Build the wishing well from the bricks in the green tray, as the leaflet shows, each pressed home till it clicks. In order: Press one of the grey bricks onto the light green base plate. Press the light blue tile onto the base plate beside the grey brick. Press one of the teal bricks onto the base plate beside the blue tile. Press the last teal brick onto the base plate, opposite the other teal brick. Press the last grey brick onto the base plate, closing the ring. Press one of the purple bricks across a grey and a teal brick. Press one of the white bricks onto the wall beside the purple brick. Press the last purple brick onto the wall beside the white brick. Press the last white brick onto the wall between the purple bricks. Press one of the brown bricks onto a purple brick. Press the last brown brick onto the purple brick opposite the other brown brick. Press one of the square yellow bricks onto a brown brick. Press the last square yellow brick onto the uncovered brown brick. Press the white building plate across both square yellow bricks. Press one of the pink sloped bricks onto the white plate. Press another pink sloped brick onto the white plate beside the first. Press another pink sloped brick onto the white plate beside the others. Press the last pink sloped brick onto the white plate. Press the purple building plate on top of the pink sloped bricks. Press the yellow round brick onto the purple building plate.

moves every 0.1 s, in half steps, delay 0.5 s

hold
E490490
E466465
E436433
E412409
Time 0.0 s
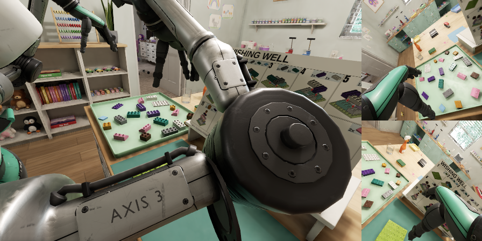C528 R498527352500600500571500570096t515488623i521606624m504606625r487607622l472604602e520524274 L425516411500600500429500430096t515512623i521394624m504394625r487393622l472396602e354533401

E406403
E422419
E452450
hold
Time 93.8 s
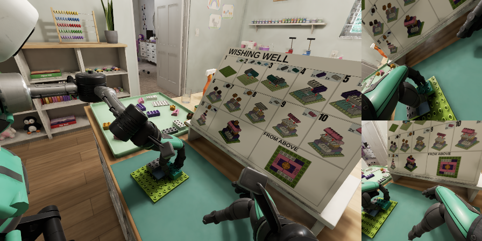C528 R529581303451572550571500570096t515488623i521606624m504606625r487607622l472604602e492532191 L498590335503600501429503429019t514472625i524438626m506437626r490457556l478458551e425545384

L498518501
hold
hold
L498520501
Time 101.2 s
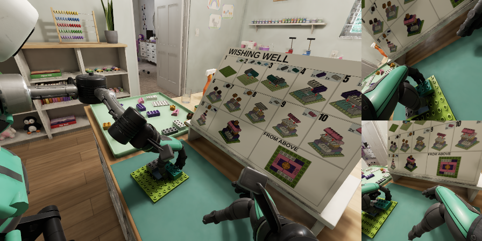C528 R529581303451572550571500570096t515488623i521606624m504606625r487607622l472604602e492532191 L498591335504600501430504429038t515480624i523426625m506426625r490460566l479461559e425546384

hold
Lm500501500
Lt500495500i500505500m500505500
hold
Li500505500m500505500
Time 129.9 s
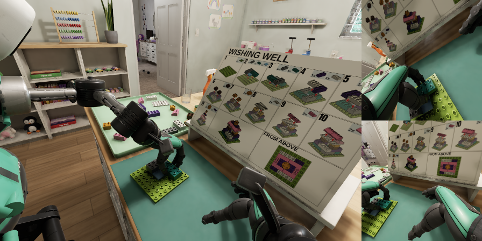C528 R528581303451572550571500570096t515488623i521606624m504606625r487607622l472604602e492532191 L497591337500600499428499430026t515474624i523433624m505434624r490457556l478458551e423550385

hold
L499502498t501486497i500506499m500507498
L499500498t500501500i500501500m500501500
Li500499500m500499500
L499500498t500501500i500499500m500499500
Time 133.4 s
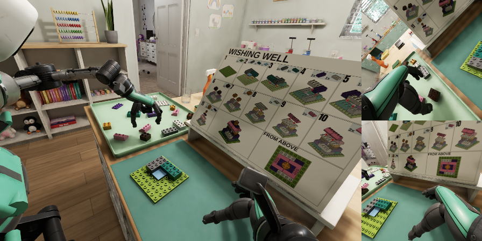C528 R529581303451572550571500570096t515488623i521606624m504606625r487607622l472604602e492532191 L468578387500600500408500462074t515498624i524409625m506409625r490460566l479461560e364542403

L451506587500516500500
L456506577502514499500
L462506565503510500500
L469502552501508502500
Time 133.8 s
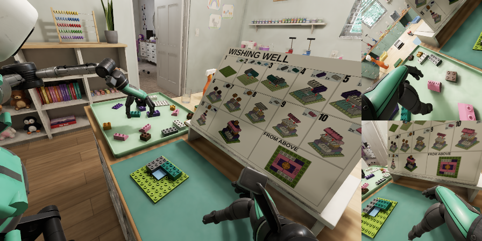C528 R529581303451572550571500570096t515488623i521606624m504606625r487607622l472604602e492532191 L458580406500600500404500473074t515498624i524409625m506409625r490460566l479461560e350542400

L478502540500508500500
L487502528
L491500517500502500500
L495498509
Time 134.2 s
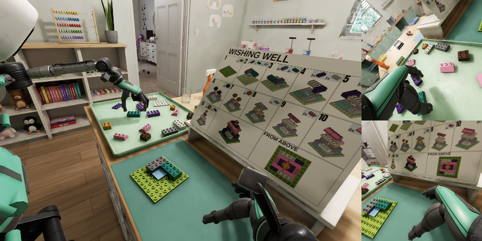C528 R529581303451572550571500570096t515488623i521606624m504606625r487607622l472604602e492532191 L448581422500600500402500483074t515498624i524409625m506409625r490460566l479461560e343541397

hold
hold
hold
L500502497500502500500
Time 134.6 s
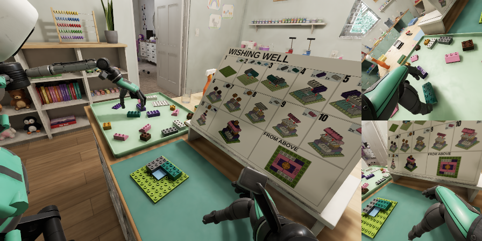C528 R529581303451572549571500570096t515488623i521606624m504606625r487607622l472604602e492532191 L445581429500600500401500487074t515498624i524409625m506409625r490460566l479461560e343541397

L499504498
L498510501500504500500
L498516501500508500500
L497522500500510500500
L497526500501510502500
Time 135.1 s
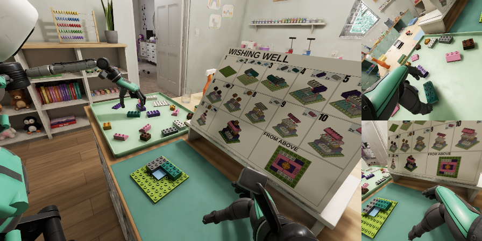C528 R529581303451572549571500570096t515488623i521606624m504606625r487607622l472604602e492532191 L444581429500600500401500487074t515498624i524409625m506409625r490460566l479461560e343541397

L497526502500508500500
L498524501500506500500
L499520498e500496500
L502514499
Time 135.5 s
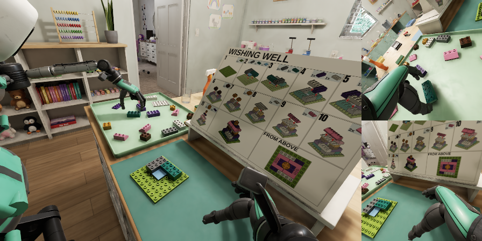C528 R529581303451572549571500570096t515488623i521606624m504606625r487607622l472604602e492532191 L444585429500600500400500492074t515498624i524409625m506409625r490460566l479461560e343542397

L500508500
L499508498
hold
hold
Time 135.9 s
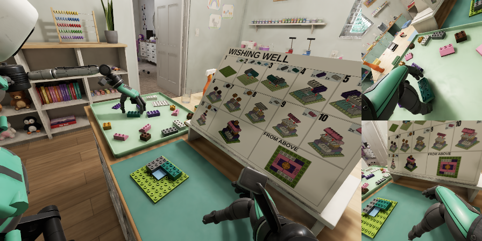C528 R529581303451572549571500570096t515488623i521606624m504606625r487607622l472604602e492532191 L444590430500600500400500497074t515498624i524409625m506409625r490460566l479461560e343543397

L500498500
hold
Lt500495500i500505500m500503500
L500498500t500493500i500507500m500505500
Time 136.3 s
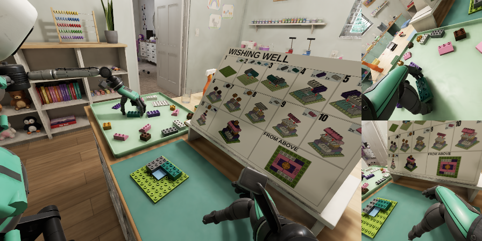C528 R529581303451572549571500570096t515488623i521606624m504606625r487607622l472604602e492532191 L444592429500600500400500497074t515498624i524409625m506409625r490460566l479461560e343543397

L500496500i500507500m500505500
Lt500494500i500506500m500505500
L500496500t500494500i500506500m500505500
L500496500m500505500
L500496500i500506500m500505500
L500496500t500495500m500505500
L497496500t500499500i500505500m500505500
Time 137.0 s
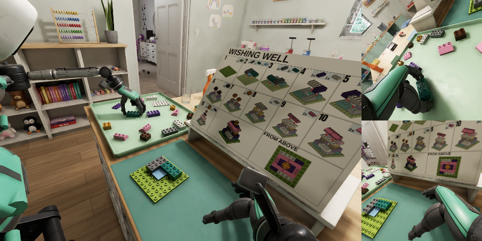C528 R529581303451572549571500570096t515488623i521606624m504606625r487607622l472604602e492532191 L444591429500600500400500497062t515492624i524415625m506413625r490460566l478461560e343543397

L497492500i500505500m500505499
L497492500i500505500m500506499
L498488501i500505500m500505500
L500482500i500504500m500504500
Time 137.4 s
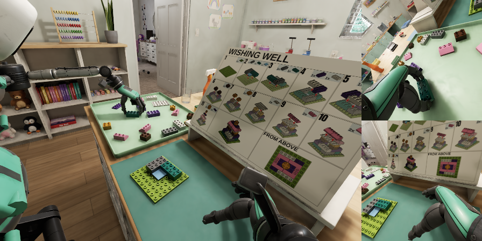C528 R529581303451572550571500570096t515488623i521606624m504606625r487607622l472604602e492532191 L444590429500600501400500497057t515490624i524419625m506417625r490460566l478461560e343542397

L499484498i500504500m500504500
Li500504500m500505500
L500498500i500504500
Li500504500m500504500
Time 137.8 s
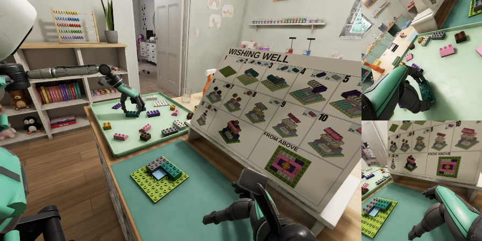C528 R529582303451572549571500570096t515488623i521606624m504606625r487607622l472604602e492532191 L444588429500600501400500497051t515489624i524423625m506423625r490460566l478461560e343542397

Li500504500m500505500
Li500504500
Li500504500m500504500
Li500504500m500505500
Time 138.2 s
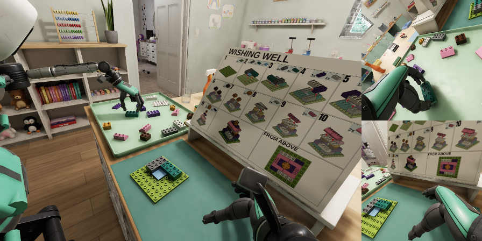C528 R529581303451572550571500570096t515488623i521606624m504606625r487607622l472604602e492532191 L443586429500600501400500496046t515489624i524428625m506427625r490460566l479461560e343542397

Li500504500
Li500504500m500505500
Li500504500m500505500
Li500504500m500505500
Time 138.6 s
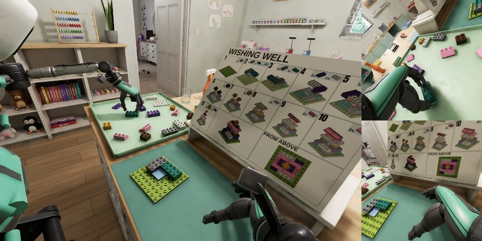C528 R529581303451572549571500570096t515488623i521606624m504606625r487607622l472604602e492532191 L444586430500600500400500497041t515489624i524433625m506433625r490460566l479461560e343542397

Li500504500m500505500
Li500504500m500505500
Li500505500m500505500
Li500505500m500505500
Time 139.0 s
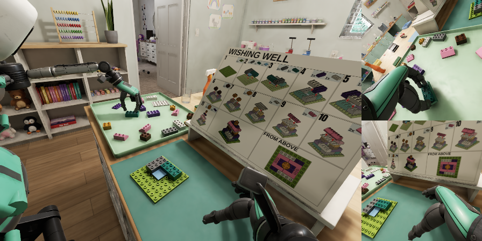C528 R529581303451572550571500570096t515488623i521606624m504606625r487607622l472604602e492532191 L444586429500600500400500497035t515489624i524438625m506439625r490460566l479461560e343542397

Li500505500
Lt500491500i499501499m500501499
Lt501482498i498504498m500505497r500500498l500500498
Lt500491500i500502500m500501500r501500500l500500501
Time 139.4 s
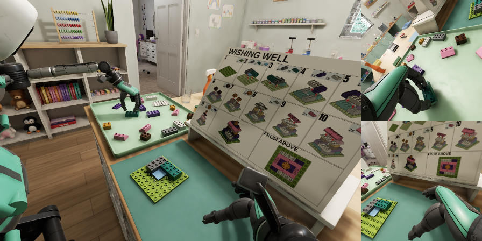C528 R529581303451572549571500570096t515488623i521606624m504606625r487607622l472604602e492532191 L444586429500600500400500497030t515489624i524443625m506445625r490460566l479461560e343542397

Lt500492500m500500501r500500501l500500501
Lt500496501r500500501l500500501
Lt500494501
Lt500494500
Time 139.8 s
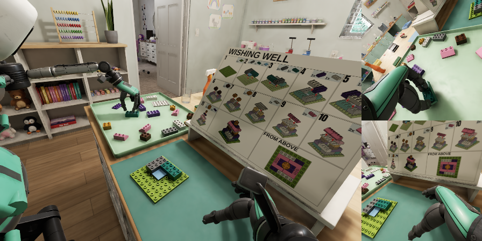C528 R529581303451572549571500570096t515488623i521606624m504606625r487607622l472604602e492532191 L444586429500600500400500497021t515485624i524448625m506449625r490460566l479461560e343542397

Lt500493500
Lt500497500i500489500m500488500
Lt500505500i501484501m500483500
L498500501500498500500t500512500i502476501m500480500
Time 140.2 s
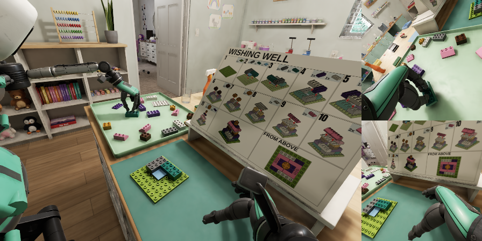C528 R529581303451572549571500570096t515488623i521606624m504606625r487607622l472604602e492532191 L444586429500600500400500497009t515474624i524450625m506450625r490460566l479461560e343542397

Lt500516500i500480500m500481500
L497498502500498500500t500518500i499481499m500482500
L498498504499498498500t500518500i498483499m500482500
L498498504499498498500t500516500i499485500m500484500
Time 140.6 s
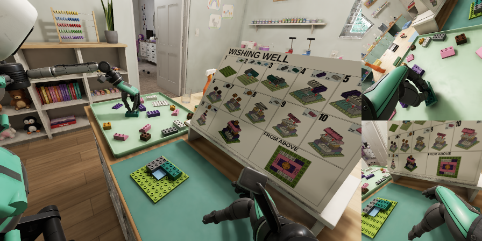C528 R529581303451572549571500570096t515488623i521606624m504606625r487607622l472604602e492532191 L444586429500600500400500497007t515468624i524446625m506444625r490460566l479461560e343542397

L497500502500498500500
L497500502500498500500
hold
L498500501
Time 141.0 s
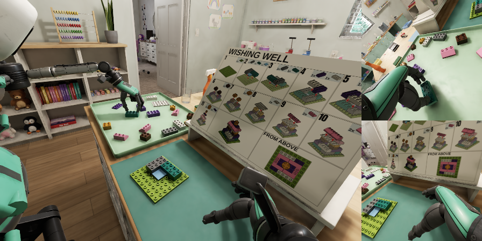C528 R529581303451572549571500570096t515488623i521606624m504606625r487607622l472604602e492532191 L443586430500600500400500495045t515483625i525422626m506423625r490460566l479461560e343542397

L498502501
L500508500
L500516500
L500520500
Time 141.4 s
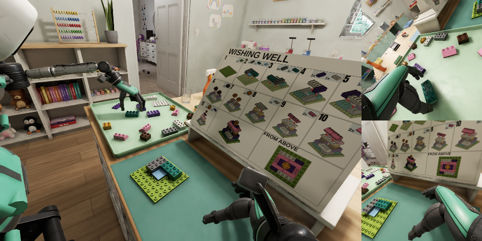C528 R529581303451572549571500570096t515488623i521606624m504606625r487607622l472604602e492532191 L443586431500600500400500494076t515499625i524408626m506407625r490460566l479461560e342542397

L500518500
L500514500
L500510500
L499506498
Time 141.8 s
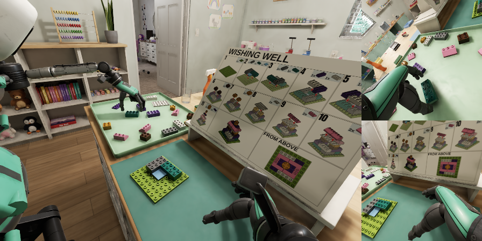C528 R529581303451572550571500570096t515488623i521606624m504606625r487607622l472604602e492532191 L443587431500600500400500494077t515499624i524408626m506407625r490460566l479461560e342542397

L499504498
hold
hold
hold
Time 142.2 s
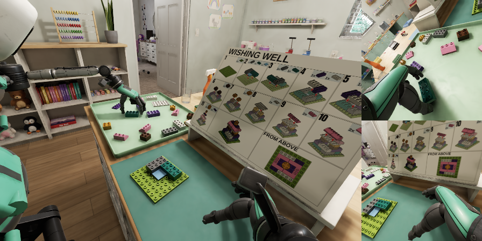C528 R529581303451572549571500570096t515488623i521606624m504606625r487607622l472604602e492532191 L443591431500600500400500494077t515499624i524408626m506407625r490460566l479461560e342543397

L500498500t500496500i500503500m500505500
Lt500495500i500504500
Lm500505500
Lt500496500i500504500m500505500
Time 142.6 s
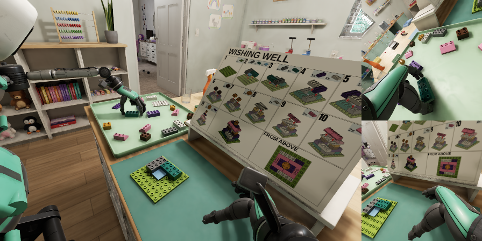C528 R529581303451572549571500570096t515488623i521606624m504606625r487607622l472604602e492532191 L443592431500600500400500494077t515499624i524408626m506407625r490460566l479461560e342543397

Lt500496500i500504500m500505500
Lt500496500i500504500m500505500
Lt500496500i500504500m500505500
Lt500496500i500504500m500505500
Lt500496500i500504500m500505500
Lt500495500i500505500m500505500
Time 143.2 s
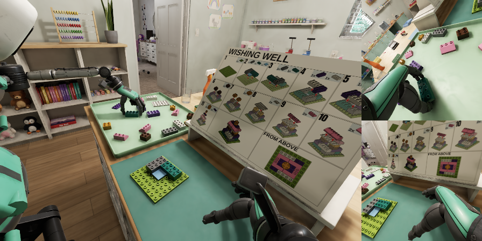C528 R529581303451572549571500570096t515488623i521606624m504606625r487607622l472604602e492532191 L443591431500600500400500494065t515494624i524413626m506414625r490460566l479461560e342543397

Lm500505500
Li500505500m500505500
Lt499500500i500505500m500505500
Lm500506500
Lt500499500i500505500
Lt500499500i500505500m500506500
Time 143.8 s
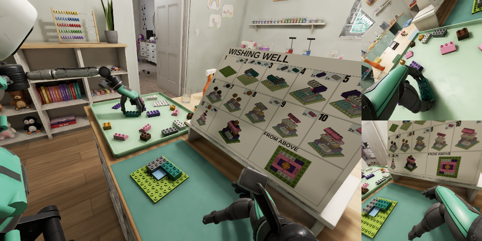C528 R529581303451572550571500570096t515488623i521606624m504606625r487607622l472604602e492532191 L443591431501600500400501494057t515491624i524419626m506419626r490460566l478461560e342543397

L497502500i500506499m500506499
L497496500i500506499m500506499
L497488500t500498500i500506499m500506499
L498480501i500505500m500505500
